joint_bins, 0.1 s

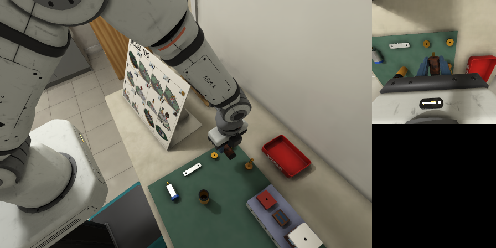R joints 23 45 106 1 30 73, 543 -200 106, 0 1 -100, 99 -11 0, 26. Torso joints 604. Base. Camera 307 -386 675, 28 50 -82, 79 -60 -10

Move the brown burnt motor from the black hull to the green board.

135 132 131 128 121 121 39 128 128 128 128
